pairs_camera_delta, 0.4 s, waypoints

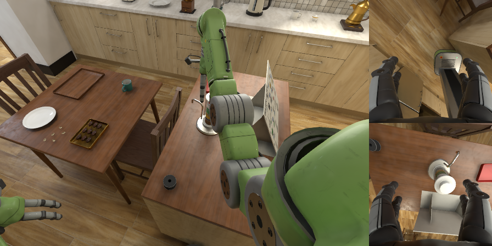R 98 -147 766, 6 66 75, 15 -75 65, 126, tips 18 -74 146, 18 74 147, -18 74 147, -18 -74 147. L -452 293 530, 0 64 77, 88 -36 30, 126, tips 18 74 147, 18 -74 147, -18 -74 147, -18 74 147. Base. Head -28 50. Camera 796, 0 -64 -77

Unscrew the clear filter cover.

R: position x=+42 y=-48 z=+15 rotation rx=+1.6 ry=+4.1 rz=+9.9 index index_x=+0 index_y=+0 index_z=+0 middle middle_x=+0 middle_y=+0 middle_z=+0 ring ring_x=+0 ring_y=+1 ring_z=+0 | L: position x=+0 y=+0 z=+0 rotation rx=-0.1 ry=+0.0 rz=+0.0 | base forward=+0 left=+0 turn_left=+0.0 | head pan=+0.1 tilt=+0.0
